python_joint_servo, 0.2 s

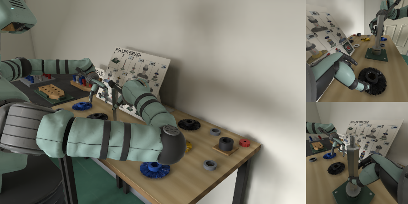R joints 74 56 -54 115 91 -50 73, 494 3 121, -30 61 -73, 89 45 1, 10, tips 16 23 104, 16 54 105, 6 38 53. L joints 68 69 -54 82 156 -79 0, 534 211 71, -49 -41 -77, -64 77 0, 41, tips 13 -3 104, 13 -76 105, 5 -37 62. Torso joints 156. Base. Camera -31 -766 537, 63 67 -39, 73 -68 0
right.servo_j([1.286, 0.979, -0.936, 2.001, 1.589, -0.880, 1.276])
right.gripper.move(0.010)
right.move_thumb(0.016, 0.023, 0.104)
right.move_index(0.016, 0.054, 0.105)
right.move_middle(0.006, 0.038, 0.053)
left.servo_j([1.187, 1.202, -0.946, 1.433, 2.719, -1.371, -0.004])
left.gripper.move(0.041)
left.move_thumb(0.013, -0.003, 0.104)
left.move_index(0.013, -0.076, 0.105)
left.move_middle(0.005, -0.037, 0.062)
torso.move(0.156)
base.move(0.000, 0.000, 0.000)

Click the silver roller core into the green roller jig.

right.servo_j([1.276, 0.974, -0.940, 1.999, 1.576, -0.874, 1.274])
right.gripper.move(0.000)
right.move_thumb(0.019, 0.046, 0.096)
right.move_index(0.017, 0.032, 0.096)
right.move_middle(0.006, 0.037, 0.053)
left.move_middle(0.005, -0.037, 0.063)
